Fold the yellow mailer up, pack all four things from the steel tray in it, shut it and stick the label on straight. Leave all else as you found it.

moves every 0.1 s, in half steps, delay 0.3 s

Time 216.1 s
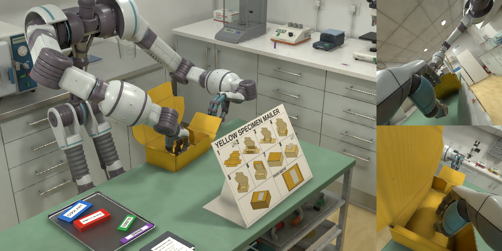C525 R482752717487598513559498581020t522538653i530578654m506577654e382642671 L526742783456567440539575554066t521485653i530399655m506399654e489728908

L484496472500500500500
Rm499510505 L482490469495500503500e497508488
L482484469495500503500
Rm499511505 L481482467496500505500
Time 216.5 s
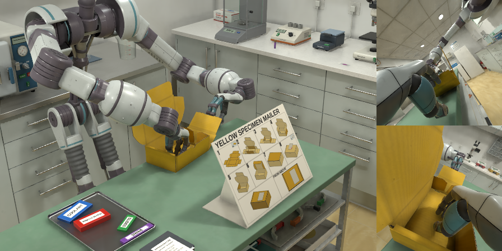C525 R482752717487598512559498581020t522538653i530578654m506577654e382642671 L524742780458570442541572556066t521485653i530399655m506399654e490728907

L482476469496500505500
L479478468495500503500
L478480467
Rm499512504 L476482463497500502500
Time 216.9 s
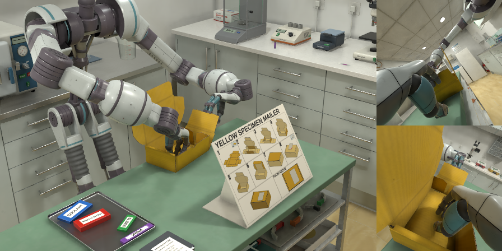C525 R482752717487598513559498581020t522538653i530578654m506577654e382642671 L520738774456567440539575554066t521485653i530399655m506399654e489730904

L477482462
L477486465
L480488470e504502488
L481492472m500499500e502502489
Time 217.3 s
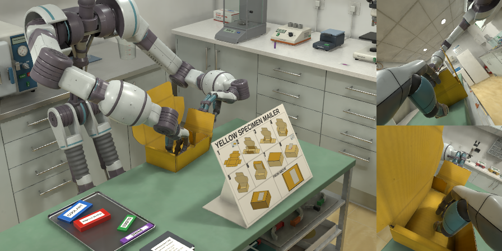C525 R482752717487598513559498581020t522538653i530578654m506578654e382642671 L515734767455565439538576552066t521485653i530399655m506399654e489732901

L483494471t500501500i500499500m500498500e501506487
Rm498512505 L479498468e499510484
L478502467t500502500i500498500m501497501e498510482
L479502466e497510481
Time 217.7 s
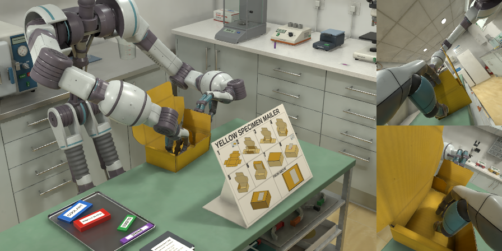C525 R482752717487598512559498581020t522538653i530578654m506578654e382642671 L510732762455565439538576552066t521485653i530399655m506399654e489733898

L481504467t500501500m500499500e497508481
Rm499512505 L482508469502500499500m499501499e499506484
L483510471503500498500t500499500i500500501m499502499
L481512472505500497500i500499500
